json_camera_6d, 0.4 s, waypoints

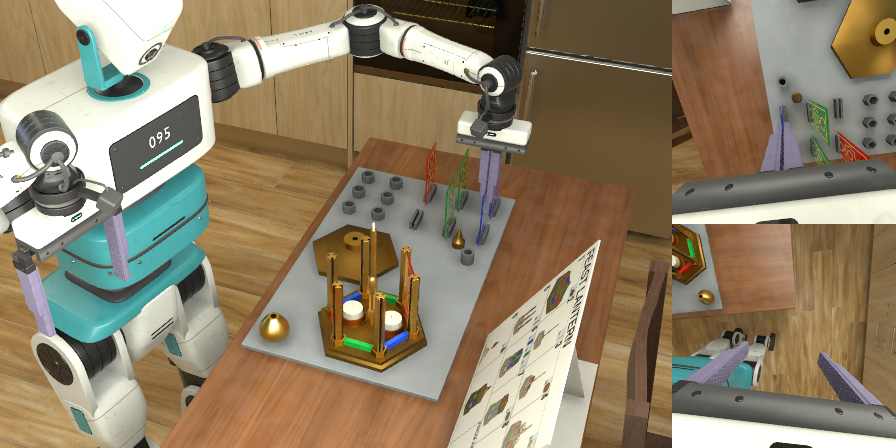R -352 103 1234, 1 79 61, -57 50 -65, 128. L 295 -58 1718, 1 79 61, -93 -21 30, 2. Base. Camera 1997, -1 -79 -61
{"right": {"position": [-0.352, 0.103, 1.234], "rotation": [0.818, 0.344, -0.460, -0.574, 0.501, -0.647], "gripper": 0.128}, "left": {"position": [0.295, -0.058, 1.718], "rotation": [-0.362, 0.571, -0.737, -0.932, -0.210, 0.295], "gripper": 0.002}, "base": [0.000, 0.000, 0.000]}

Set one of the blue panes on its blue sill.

{"right": {"position": [-0.353, 0.104, 1.234], "rotation": [0.818, 0.344, -0.460, -0.574, 0.502, -0.647], "gripper": 0.128}, "left": {"position": [0.289, -0.122, 1.659], "rotation": [-0.361, 0.571, -0.737, -0.932, -0.215, 0.291], "gripper": 0.003}, "base": [0.000, 0.000, 0.000]}
